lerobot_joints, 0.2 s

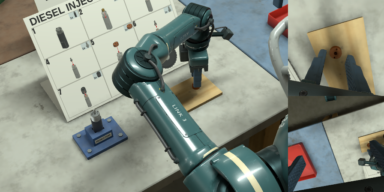R joints 144 31 -91 88 -42 115 -112, 327 -131 367, 0 0 -100, 0 100 0, 110. L joints 111 10 -114 78 -65 76 -55, 503 20 46, 0 0 -100, -91 42 0, 33. Torso joints 257. Base. Camera -317 545 978, 64 -28 -71, -47 -88 -7
{"right_j1.pos": 143.6, "right_j2.pos": 31.1, "right_j3.pos": -91.3, "right_j4.pos": 88.0, "right_j5.pos": -41.8, "right_j6.pos": 115.2, "right_j7.pos": -112.2, "right_grip.pos": 100, "left_j1.pos": 111.3, "left_j2.pos": 10.2, "left_j3.pos": -113.9, "left_j4.pos": 77.8, "left_j5.pos": -64.8, "left_j6.pos": 76.2, "left_j7.pos": -55.0, "left_grip.pos": 30, "t1.pos": 257.4, "forward.pos": 0.0, "left.pos": 0.0, "turn_left.pos": 0.0}

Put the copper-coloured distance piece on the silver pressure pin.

{"right_j1.pos": 143.6, "right_j2.pos": 31.1, "right_j3.pos": -91.3, "right_j4.pos": 88.0, "right_j5.pos": -41.8, "right_j6.pos": 115.2, "right_j7.pos": -112.2, "right_grip.pos": 100, "left_j1.pos": 110.7, "left_j2.pos": 10.1, "left_j3.pos": -114.2, "left_j4.pos": 78.0, "left_j5.pos": -65.3, "left_j6.pos": 75.5, "left_j7.pos": -54.7, "left_grip.pos": 30, "t1.pos": 257.4, "forward.pos": -0.1, "left.pos": 0.0, "turn_left.pos": 0.0}
